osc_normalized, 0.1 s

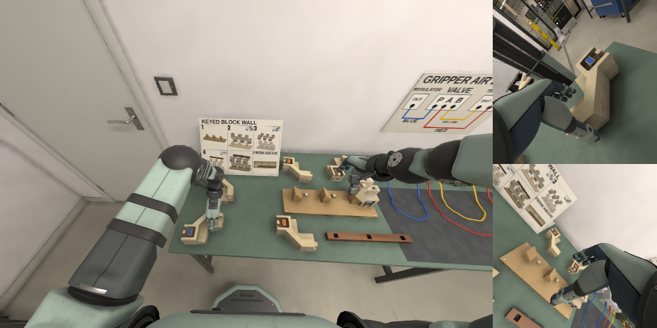R 447 -301 314, 0 0 -100, 100 -1 0, 77, tips 12 -7 104, 18 81 107, 3 85 105, -10 85 102. L 423 154 51, 0 7 -100, 100 2 0, 80, tips 12 7 104, 17 -85 105, 3 -86 105, -11 -85 102. Base. Camera 133 1 728, 66 2 -75, 2 -100 0

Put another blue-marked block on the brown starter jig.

[0.000, 0.000, 0.000, 0.000, 0.000, 0.000, -0.92, 0.000, 0.000, 0.000, 0.000, 0.000, 0.000, 0.000, 0.000, 0.000, 0.000, 0.000, 0.000, -0.001, 0.002, -0.033, 0.000, 0.000, 0.000, -0.98, 0.000, 0.000, 0.000, 0.000, 0.000, 0.000, 0.000, 0.000, 0.000, 0.000, 0.000, 0.000, 0.000, 0.000, 0.000]
